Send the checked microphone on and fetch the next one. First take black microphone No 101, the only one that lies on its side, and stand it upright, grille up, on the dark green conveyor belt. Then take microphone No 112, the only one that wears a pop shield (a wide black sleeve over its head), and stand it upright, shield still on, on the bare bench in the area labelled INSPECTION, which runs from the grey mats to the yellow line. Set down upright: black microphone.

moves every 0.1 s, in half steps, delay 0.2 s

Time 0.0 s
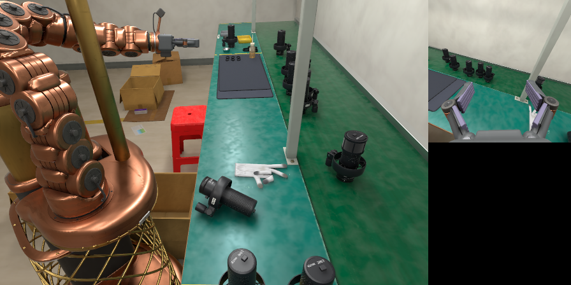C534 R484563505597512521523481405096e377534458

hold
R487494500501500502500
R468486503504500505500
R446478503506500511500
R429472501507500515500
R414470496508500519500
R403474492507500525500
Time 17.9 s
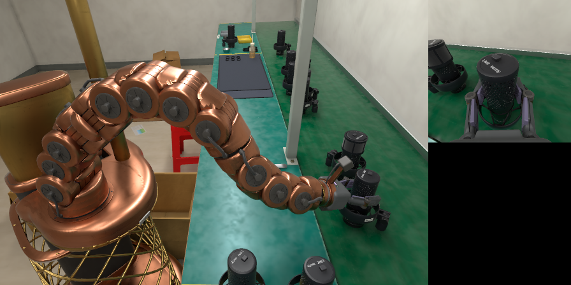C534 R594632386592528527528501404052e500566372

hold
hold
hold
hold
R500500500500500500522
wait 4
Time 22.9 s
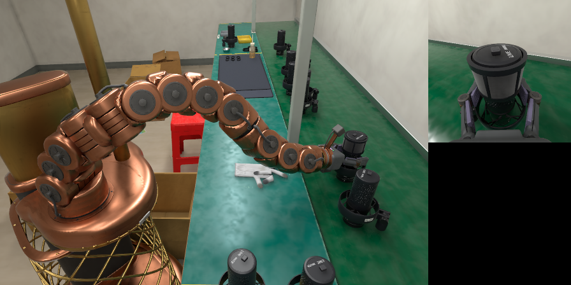C534 R605636432589524539541500409064e507578407

hold
hold
R500498500
R500488500
R500478500
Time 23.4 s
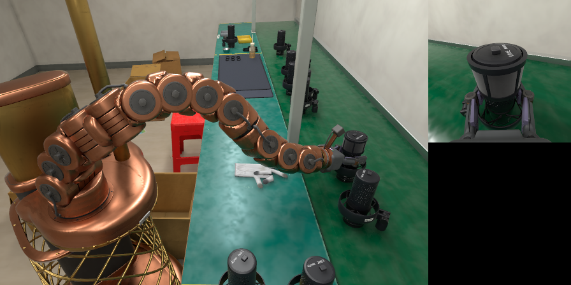C534 R605636432589524539541500409052e507578407

R500464500
R500458500
R500462500
R499474498e500476500
R499484498
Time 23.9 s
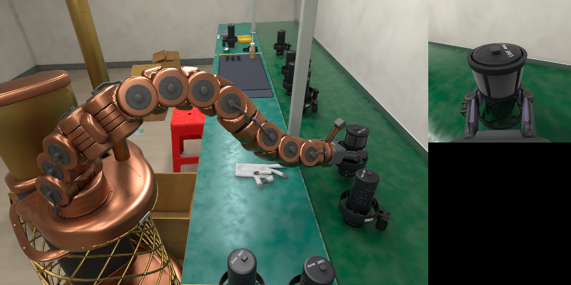C534 R605630432589524539541500409052e506573407

hold
hold
hold
R481498487500498500500
R459498472
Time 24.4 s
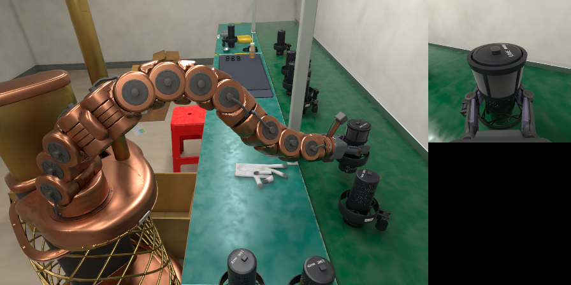C534 R605626432589524539541500409052e505570407

R439496457500496500500
R427498451500494500500
R419500445500492500500e468476467
R412500443500490500500e466480461
R411500441500490500500e464482462
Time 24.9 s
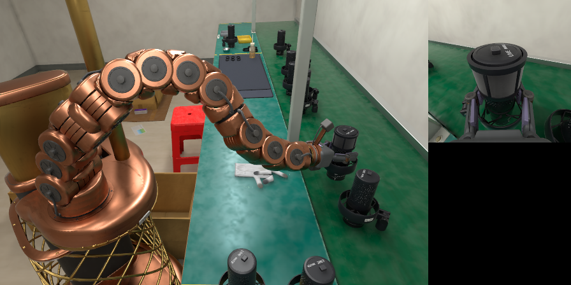C534 R590626422588525542543500410052e499566405

R412496440500492500500e466482461
R413498442500492500500e467488460
R411502439500492500500e467496460
R411500439500490500500e468500461
R411500441502490499500e470504460
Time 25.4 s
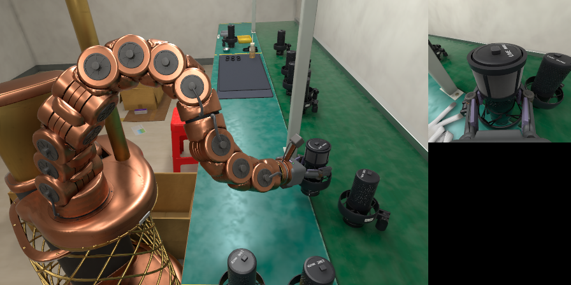C534 R566626406585525547548500413052e489560396

R415504443502490499500e474512459
R419506445502492499500e477516459
R435516455500492500500e485522463
R449528467500494500500e496526457
R471534480500494500500e505524452
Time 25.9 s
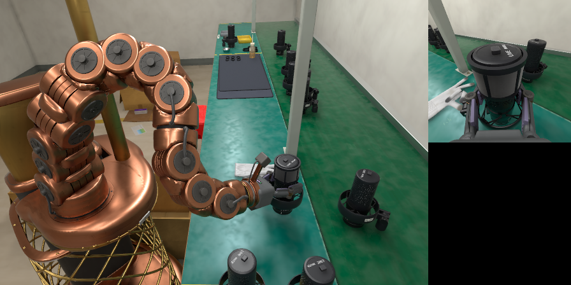C534 R543627391582524552554500416052e480561387

R485534491e509524464
R495528497
R497518500
R499508498
hold
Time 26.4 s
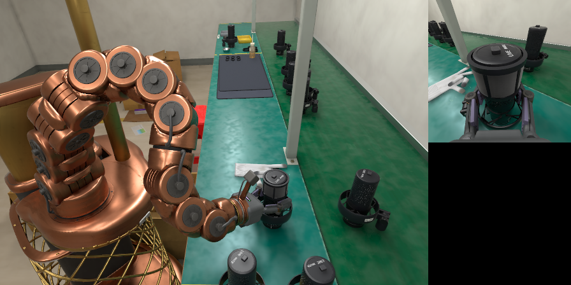C534 R538635387580524555557500418052e481568378

hold
R500498500
hold
hold
hold
R500500500500500500522
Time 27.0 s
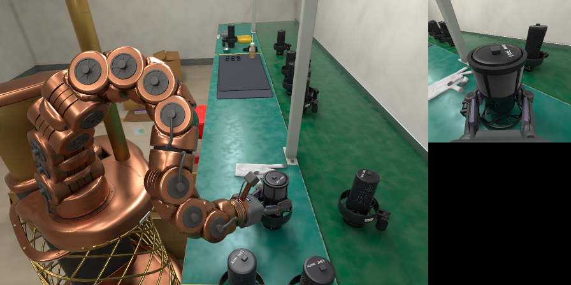C534 R538635387580524555557500418052e481568378

hold
hold
hold
hold
hold
R493498495500500500522
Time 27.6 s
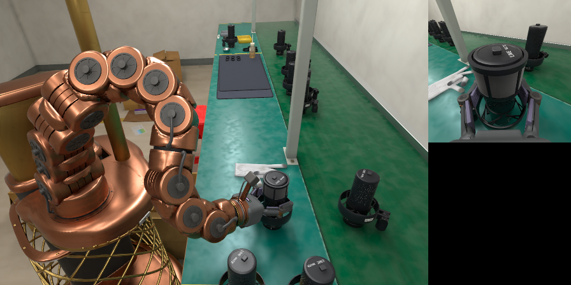C534 R538635387580524555557500418073e481568378

R479494486e490490475
R463488474e480478454
R450478464e469470440
R441468460e457458432
R440454458e445442426
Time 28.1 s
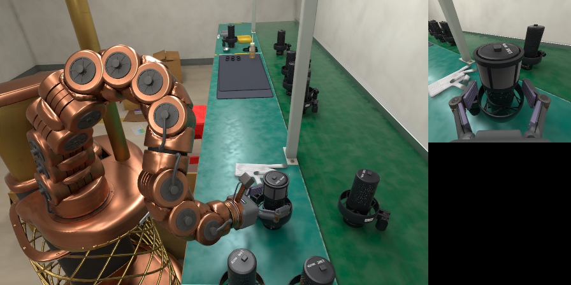C534 R534634384580524554556500417089e479566373

R444438460e433430428
R451428465e431426453
R459428472e433430472
R467436478e442442480
R478454482e461462490
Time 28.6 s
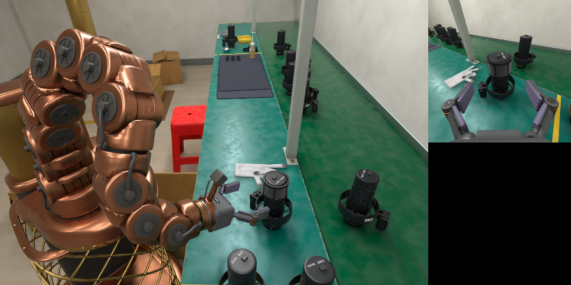C534 R519621374580524554556500417096e464550357

R490476490
hold
hold
hold
hold
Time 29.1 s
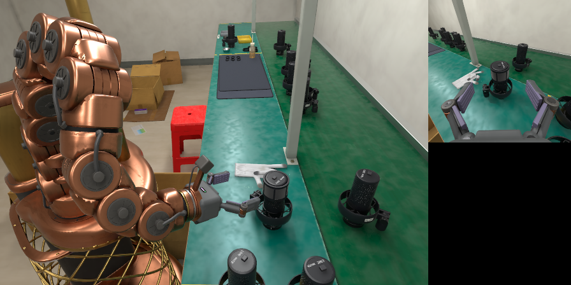C534 R514611371580525555556500417096e455541356

hold
hold
hold
hold
hold
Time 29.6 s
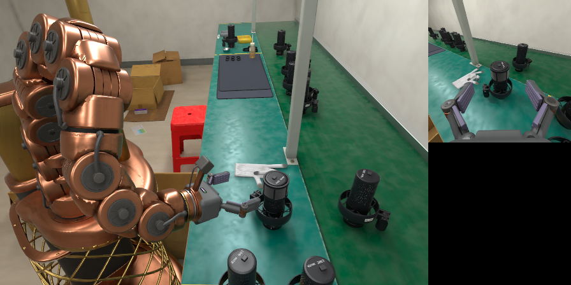C534 R514611371580524555557500418096e455541356

hold
hold
hold
hold
hold
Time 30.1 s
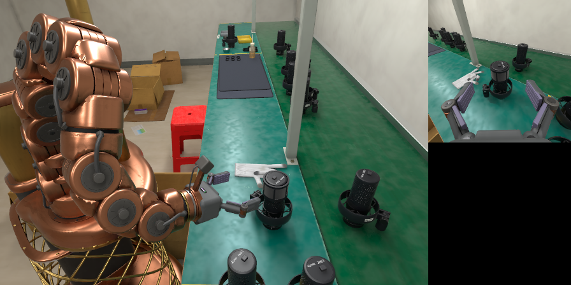C534 R514611371580524555557500418096e455541356

done
